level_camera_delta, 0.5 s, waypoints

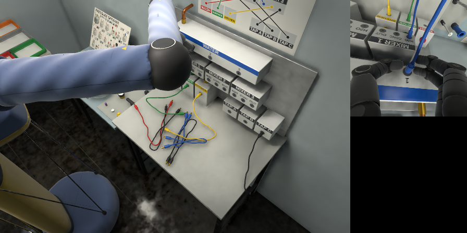R -11 802 1023, 29 84 45, -84 0 54, 23, tips 0 -23 158, 15 22 160, -15 22 160. Base. Camera 1961, -5 80 60, 100 6 0

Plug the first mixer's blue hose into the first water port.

R488496495461526532499t500500500i500500500m500500500 B500500500
